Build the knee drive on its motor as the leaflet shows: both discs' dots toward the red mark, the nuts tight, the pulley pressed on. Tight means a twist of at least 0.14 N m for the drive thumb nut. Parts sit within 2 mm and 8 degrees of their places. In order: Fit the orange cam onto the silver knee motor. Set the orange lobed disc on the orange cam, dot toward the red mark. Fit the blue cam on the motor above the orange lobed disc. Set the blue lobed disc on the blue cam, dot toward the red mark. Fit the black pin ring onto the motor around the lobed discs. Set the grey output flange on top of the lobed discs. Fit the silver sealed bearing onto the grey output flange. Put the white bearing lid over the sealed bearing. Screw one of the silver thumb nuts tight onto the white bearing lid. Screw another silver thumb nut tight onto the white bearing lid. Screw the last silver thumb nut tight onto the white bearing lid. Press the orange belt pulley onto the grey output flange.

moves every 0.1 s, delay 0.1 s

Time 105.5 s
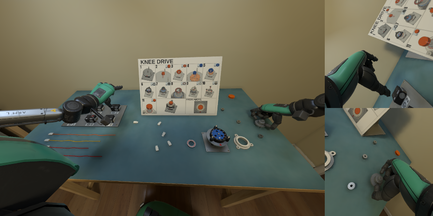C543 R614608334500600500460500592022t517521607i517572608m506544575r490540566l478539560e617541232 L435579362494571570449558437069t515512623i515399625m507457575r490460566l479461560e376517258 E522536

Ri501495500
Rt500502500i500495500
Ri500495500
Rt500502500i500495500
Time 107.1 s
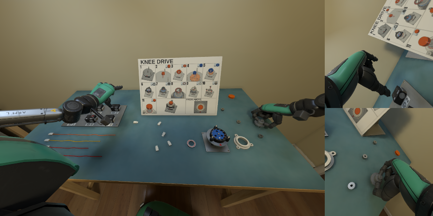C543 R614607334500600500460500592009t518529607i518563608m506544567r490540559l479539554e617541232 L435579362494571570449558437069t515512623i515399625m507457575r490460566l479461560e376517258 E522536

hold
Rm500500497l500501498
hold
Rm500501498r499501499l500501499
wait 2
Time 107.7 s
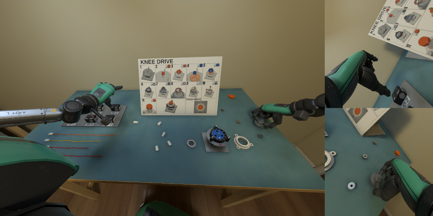C543 R614607334500600500460500592010t518529607i518563608m506545563r490542556l478541551e617541232 L435579362494571570449558437069t515512623i515399625m507457575r490460566l479461560e376517258 E522536

Rr500502499
hold
R499495500
R497486499
R490476496500502500500
R478469492500508500500
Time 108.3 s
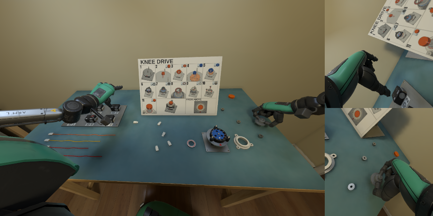C543 R613604333500600500461500592010t518529607i518563608m506545563r490543556l478541551e617540231 L435579362494571570449558437069t515512623i515399625m507457575r490460566l479461560e376517258 E522536

R466467488500514500500
R458471486500518500500
R455478485500521500500e503480487
R453483484500523500500e500483496
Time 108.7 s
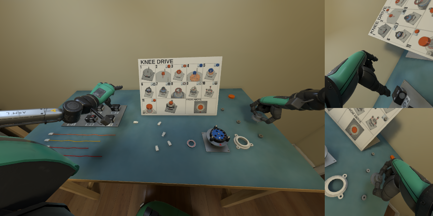C543 R598591328500600500481500598010t518529607i518563608m506545563r490543556l478541551e620532224 L435579362494571570449558437069t515512623i515399625m507457575r490460566l479461560e376517258 E522536

R452487484499525500500e498488504
R451490484499526500500e496491512
R450493484500526500500e492491522
R450495483500525500500e488491530
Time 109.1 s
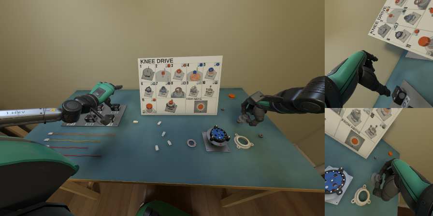C543 R578586321500600500517500599010t518529607i518563608m506545563r490543556l478541551e619526224 L435579362494571570449558437069t515512623i515399625m507457575r490460566l479461560e376517258 E522536

R451500484500524500500e484490536
R454504485500521500500
R461506487499516500500
R473510491499510500500
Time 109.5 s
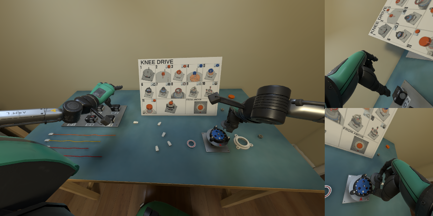C542 R558587315500600501547499588010t518529607i518563608m506545563r490543556l478541551e613523238 L435580362494571570449558437069t515512623i515399625m507457575r490460566l479461560e376517258 E522536

R485507495
R494504498499501500500
R499500499
hold
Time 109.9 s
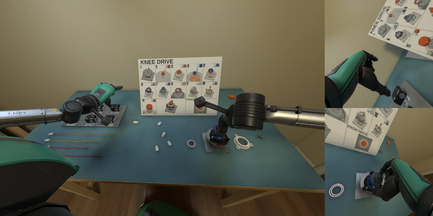C543 R552589313500600500552500585010t518529607i518563608m506545563r490543556l478541551e609524245 L435580362494571570449558437069t515512623i515399625m507457575r490460566l479461560e376517258 E522536

hold
hold
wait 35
R503504498
R505508497
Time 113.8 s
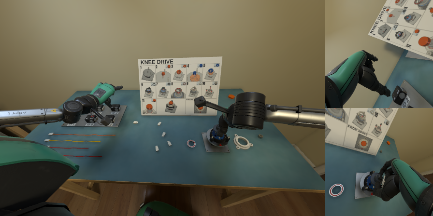C543 R552589313500600500552500585010t518529607i518563608m506545563r490543556l478541551e609524245 L435580362494571570449558437069t515512623i515399625m507457575r490460566l479461560e376517258 E522536

R504507497
hold
hold
R500500500
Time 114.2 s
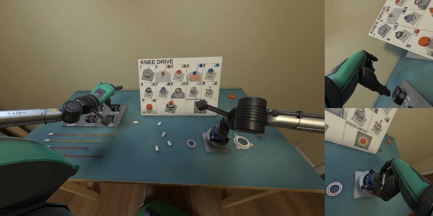C543 R553592312500600500552500585010t518529607i518563608m506545563r490543556l478541551e610525244 L435580362494571570449558437069t515512623i515399625m507457575r490460566l479461560e376517258 E522536

hold
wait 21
R501502500501497500500
R501504500501494501500
R501505500
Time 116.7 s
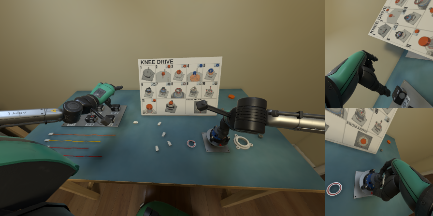C543 R553592312500600500552500585010t518529607i518563608m506545563r490543556l478541551e610526243 L435580362494571570449558437069t515512623i515399625m507457575r490460566l479461560e376517258 E522536

R501505500
R501506500
R500500500
R500499500
